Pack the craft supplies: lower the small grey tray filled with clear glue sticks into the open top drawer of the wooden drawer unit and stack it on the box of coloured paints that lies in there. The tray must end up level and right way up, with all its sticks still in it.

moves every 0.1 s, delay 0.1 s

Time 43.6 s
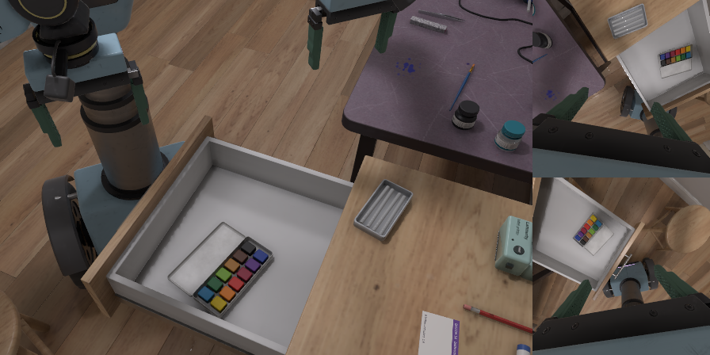C550 R444614364500600500407500463110e373581358 L535612404500600500407500462110e545588471

hold
L503504496500503500500
L507510489500508500475e500498497
L512519480500516500500e499495492
L517528472500522500500
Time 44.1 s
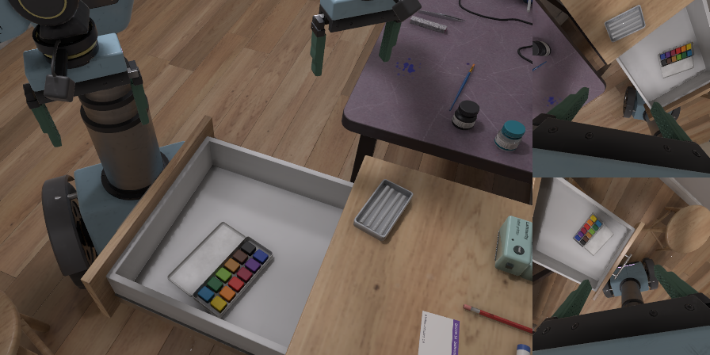C550 R444614364500600500407500463110e373581358 L537615401500600500405500470102e545588471

L520535467500526500500e496504479
L521538465500528500500
L521538464499529499500
L520541464499529499500
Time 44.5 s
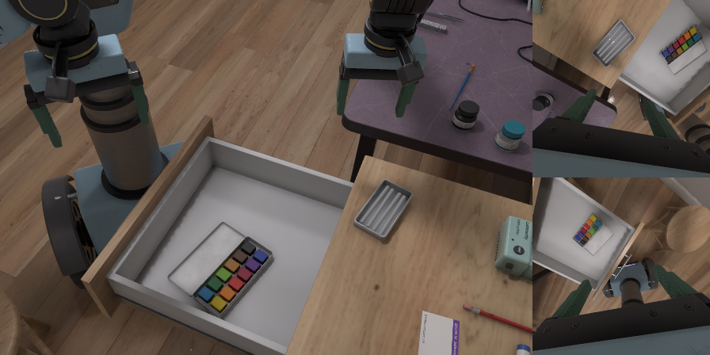C550 R444614364500600500407500463110e373581358 L545629387499600501400499509085e543589462

L520542467499528500500
L519541469499527500500
L515535476499523499500
L509525484500516499500
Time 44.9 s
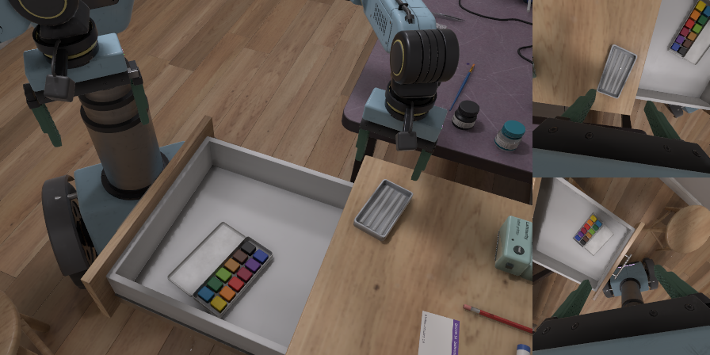C550 R444614364500600500407500463110e373581358 L553647374499600501412499548085e538595448

L506515491499509499500
L503509496499504499500
hold
L500501499500501500500
